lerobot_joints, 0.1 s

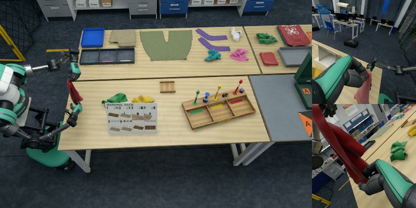R joints 29 13 -18 92 88 -74 14, 456 35 157, -55 77 -31, 81 58 0, 13, tips 16 31 124, 21 59 126, 4 59 125, -12 60 122, -28 60 109. L joints 78 24 -25 73 101 -104 12, 498 93 401, -56 -43 -71, -61 79 0, 0, tips 14 -44 122, 19 -56 126, 3 -52 124, -12 -49 122, -28 -50 109. Torso joints 260. Base. Camera 1069 -1027 1725, 5 53 -84, 100 -9 0
{"right_j1.pos": 28.5, "right_j2.pos": 13.0, "right_j3.pos": -18.4, "right_j4.pos": 91.8, "right_j5.pos": 88.0, "right_j6.pos": -74.4, "right_j7.pos": 13.7, "right_grip.pos": 14, "right_thumb_x.pos": 15.6, "right_thumb_y.pos": 30.9, "right_thumb_z.pos": 124.1, "right_index_x.pos": 20.9, "right_index_y.pos": 58.6, "right_index_z.pos": 125.5, "right_middle_x.pos": 4.3, "right_middle_y.pos": 59.2, "right_middle_z.pos": 125.3, "right_ring_x.pos": -12.2, "right_ring_y.pos": 59.7, "right_ring_z.pos": 121.7, "right_little_x.pos": -28.0, "right_little_y.pos": 60.3, "right_little_z.pos": 109.5, "left_j1.pos": 77.7, "left_j2.pos": 24.4, "left_j3.pos": -24.6, "left_j4.pos": 73.1, "left_j5.pos": 100.9, "left_j6.pos": -104.1, "left_j7.pos": 12.4, "left_grip.pos": 0, "left_thumb_x.pos": 14.5, "left_thumb_y.pos": -43.8, "left_thumb_z.pos": 122.4, "left_index_x.pos": 19.5, "left_index_y.pos": -56.1, "left_index_z.pos": 125.7, "left_middle_x.pos": 3.0, "left_middle_y.pos": -52.2, "left_middle_z.pos": 124.3, "left_ring_x.pos": -12.3, "left_ring_y.pos": -48.6, "left_ring_z.pos": 121.9, "left_little_x.pos": -27.6, "left_little_y.pos": -50.3, "left_little_z.pos": 108.9, "t1.pos": 259.5, "forward.pos": 0.0, "left.pos": 0.0, "turn_left.pos": 0.0}

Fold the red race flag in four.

{"right_j1.pos": 28.5, "right_j2.pos": 13.0, "right_j3.pos": -18.5, "right_j4.pos": 91.8, "right_j5.pos": 88.0, "right_j6.pos": -74.3, "right_j7.pos": 13.7, "right_grip.pos": 6, "right_thumb_x.pos": 14.6, "right_thumb_y.pos": 34.8, "right_thumb_z.pos": 124.1, "right_index_x.pos": 20.9, "right_index_y.pos": 53.2, "right_index_z.pos": 125.5, "right_middle_x.pos": 4.3, "right_middle_y.pos": 54.2, "right_middle_z.pos": 125.3, "right_ring_x.pos": -12.2, "right_ring_y.pos": 54.7, "right_ring_z.pos": 121.7, "right_little_x.pos": -27.5, "right_little_y.pos": 54.2, "right_little_z.pos": 109.5, "left_j1.pos": 77.7, "left_j2.pos": 24.4, "left_j3.pos": -24.6, "left_j4.pos": 73.1, "left_j5.pos": 100.9, "left_j6.pos": -104.2, "left_j7.pos": 12.3, "left_grip.pos": 0, "left_thumb_x.pos": 20.1, "left_thumb_y.pos": -74.5, "left_thumb_z.pos": 104.9, "left_index_x.pos": 19.5, "left_index_y.pos": -34.1, "left_index_z.pos": 115.8, "left_middle_x.pos": 4.3, "left_middle_y.pos": -44.8, "left_middle_z.pos": 120.4, "left_ring_x.pos": -12.3, "left_ring_y.pos": -49.0, "left_ring_z.pos": 121.9, "left_little_x.pos": -27.5, "left_little_y.pos": -50.7, "left_little_z.pos": 108.9, "t1.pos": 259.5, "forward.pos": 0.0, "left.pos": 0.0, "turn_left.pos": 0.0}
